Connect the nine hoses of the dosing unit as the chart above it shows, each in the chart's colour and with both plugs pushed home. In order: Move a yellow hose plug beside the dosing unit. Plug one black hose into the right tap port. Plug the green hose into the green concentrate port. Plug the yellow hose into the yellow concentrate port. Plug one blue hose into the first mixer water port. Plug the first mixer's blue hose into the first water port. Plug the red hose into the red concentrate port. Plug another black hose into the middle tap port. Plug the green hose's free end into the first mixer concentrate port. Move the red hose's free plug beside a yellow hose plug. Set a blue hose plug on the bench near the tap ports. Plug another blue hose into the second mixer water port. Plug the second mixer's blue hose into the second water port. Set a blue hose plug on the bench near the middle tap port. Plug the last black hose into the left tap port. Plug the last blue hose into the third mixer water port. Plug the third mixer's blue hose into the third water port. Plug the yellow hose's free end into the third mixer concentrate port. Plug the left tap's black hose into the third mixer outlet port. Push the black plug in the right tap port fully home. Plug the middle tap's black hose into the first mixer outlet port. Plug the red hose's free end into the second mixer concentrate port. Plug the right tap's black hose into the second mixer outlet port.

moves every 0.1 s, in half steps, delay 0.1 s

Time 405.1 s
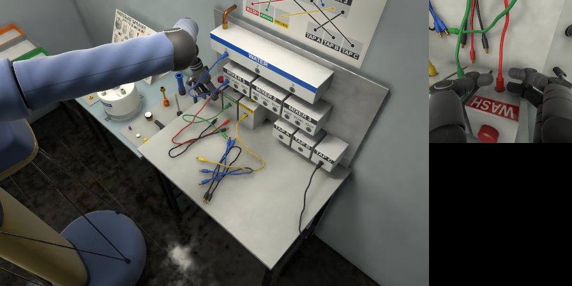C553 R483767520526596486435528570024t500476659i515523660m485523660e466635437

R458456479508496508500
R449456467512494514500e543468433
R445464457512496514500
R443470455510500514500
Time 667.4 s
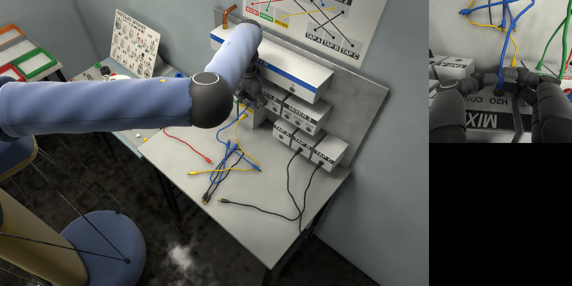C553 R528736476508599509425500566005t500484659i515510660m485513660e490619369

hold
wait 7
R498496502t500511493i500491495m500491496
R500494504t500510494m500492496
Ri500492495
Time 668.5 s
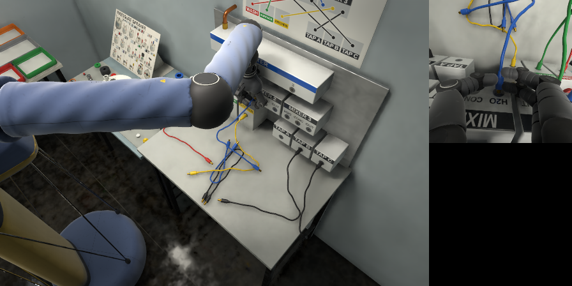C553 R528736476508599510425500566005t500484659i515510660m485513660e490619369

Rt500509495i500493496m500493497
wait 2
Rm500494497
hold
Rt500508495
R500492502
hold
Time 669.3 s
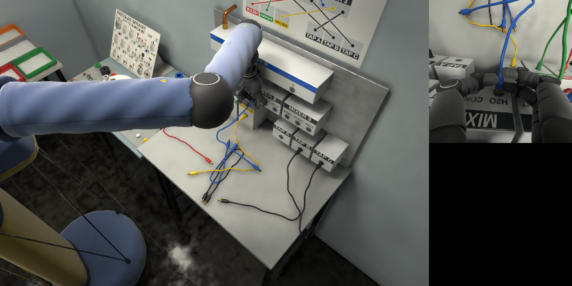C553 R528736476508599510425500566005t500484659i515510660m485513660e490619369

R500490504
R500490504
R500490504
R500488504
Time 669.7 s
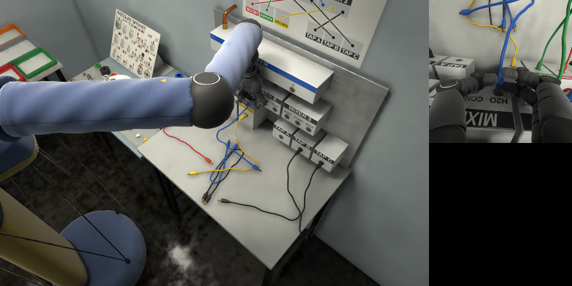C553 R528735476508599509425500566005t500484659i515510660m485513660e490619369

hold
R500488504
hold
hold
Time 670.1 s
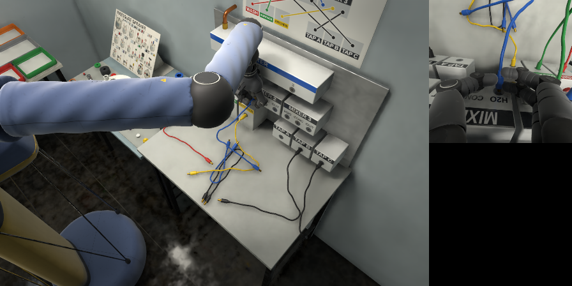C553 R528735476508599509425500566006t500484659i515510660m485514660e490619369

R500492504
hold
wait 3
R502492506
R502494506
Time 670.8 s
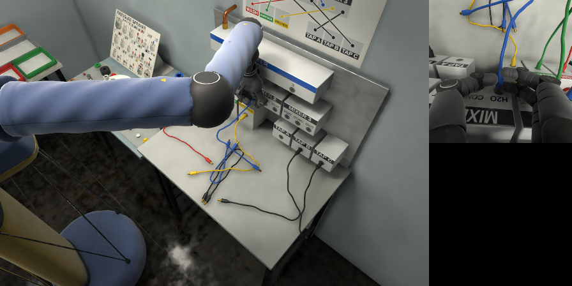C553 R528734476508599509425500566006t500484659i515510660m485514661e490619369

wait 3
Ri500494497
R502494504
hold
hold
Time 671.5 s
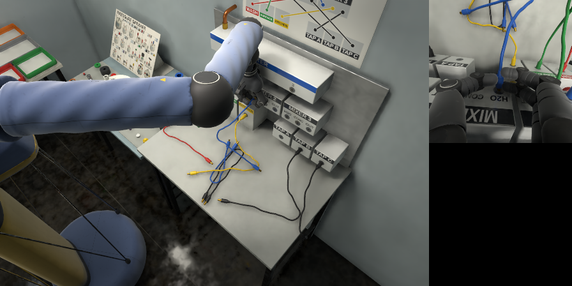C553 R528734476508599509425500566005t500484659i515510660m485514660e490619369

hold
hold
R502494506
hold
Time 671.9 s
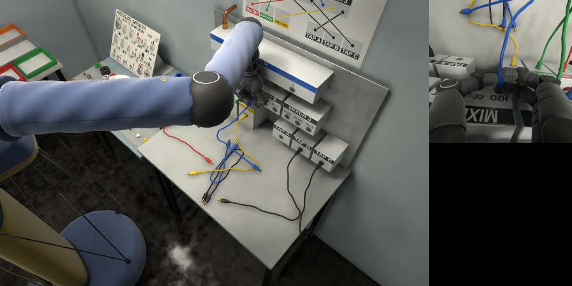C553 R528734476508599509425500566005t500484659i515510660m485514660e490619369

R500494504
hold
hold
hold
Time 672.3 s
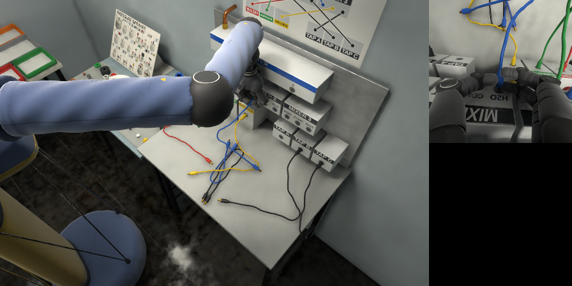C553 R529734477508599509425500566005t500484659i515510660m485514660e490619370

hold
R498496500t500504498i500497499m500497499
Rt500500499i500499500m500499500
Rt500498500i500502500m500502500
Rt500497500i500503500m500503500
R496500500t500496500i500505500m500505500
R494504498500502500500i500508500m500505500
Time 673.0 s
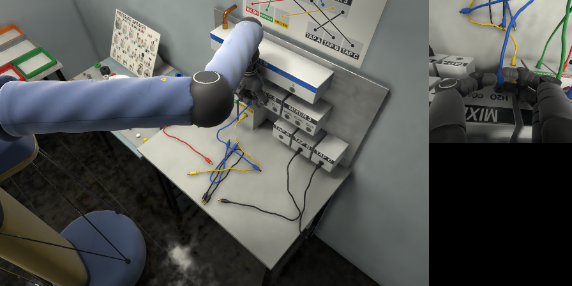C553 R529734477508599510425500566008t500482659i515511660m485515660e490619369

R492506494500504498500i500506500m500502500
R492506492502504498500t500500499
R490504494t500501500
R490502496500502500500
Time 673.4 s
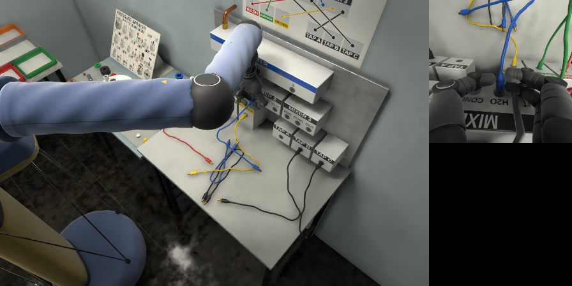C553 R528736476509599510426500567017t500479659i515518660m485519661e490620368

R492500498
R496500500
hold
hold
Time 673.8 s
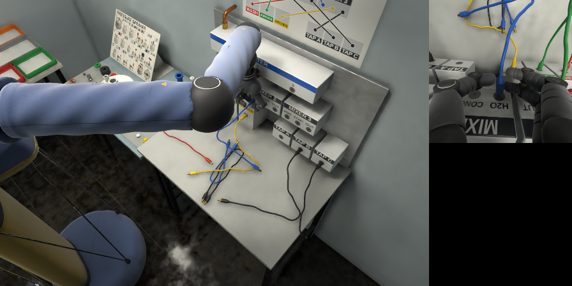C553 R527737475509599510427500568016t500480659i515518660m485518661e490620367

hold
hold
hold
R496496500
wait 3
Rt500505500i500495500m500494500
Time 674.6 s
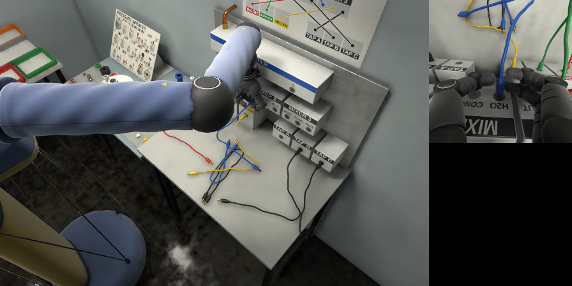C553 R527737475509599510427500568016t500480659i515518660m485518661e490620367

R498498502
Rt500505500i500495500m500499500
Rt500499499i500495500
Ri500495500
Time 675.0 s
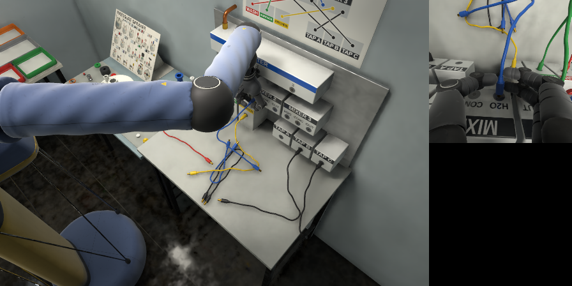C553 R527737475509599510427500568010t500483660i515514660m485517661e490620367

Ri500494500
Ri500494499m500500499
Ri500494499
Ri500494499
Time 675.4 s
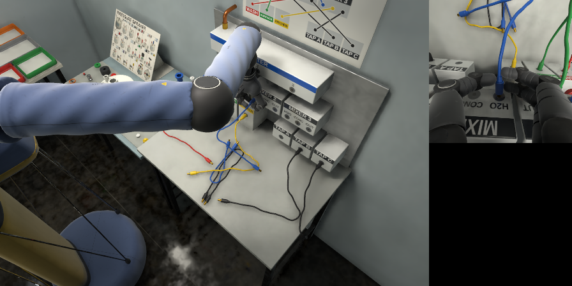C553 R527737475509599510427500568010t500481659i515509661m485517660e490620368

Rt500502499i500499499
Rt500505498i500497498m500497499
Rt500509496i500495497m500494498
Rt500510495i500493496m500493497
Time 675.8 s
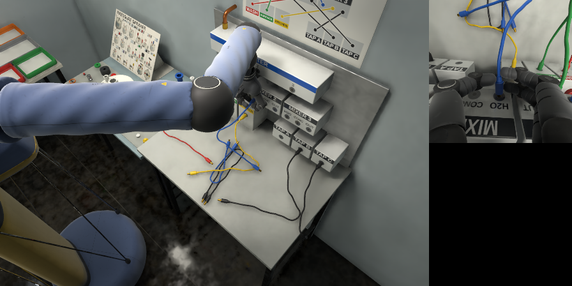C553 R527737475509599510427500568009t500481659i515508660m485516660e490620368

Rt500510495i500492496m500493497
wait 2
Rt500512493i500491495m500491496
Rt500513493i500490495
hold
Rm500491496
hold
Rt500513493
